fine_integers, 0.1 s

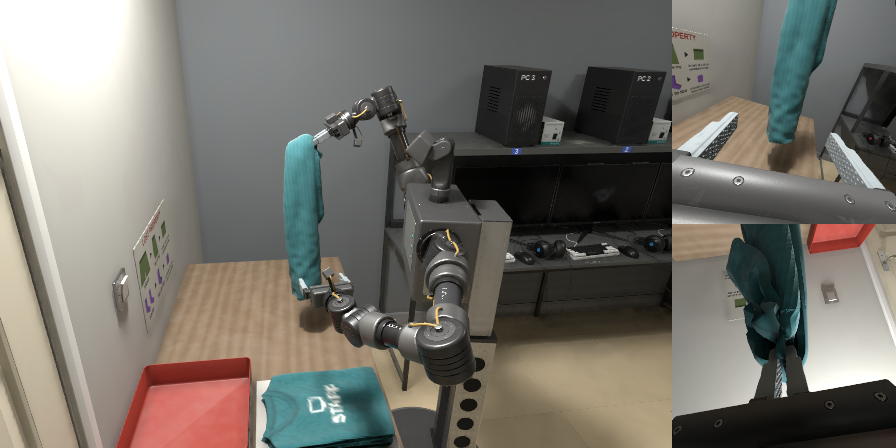R 465 -127 694, 81 30 -50, -34 94 0, 7. L 407 213 367, 34 -94 -9, -94 -34 0, 110. Base. Camera 332 1343 1025, 3 -92 -39, -100 -4 2
46532,-12669,69407,-3657,20683,2126,726,40715,21262,36695,15412,-10785,14061,11000,0,0,0

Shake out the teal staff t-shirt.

46256,-10572,77787,-3681,20700,2115,437,40659,21471,36661,15396,-10768,14073,11000,-6,2,2
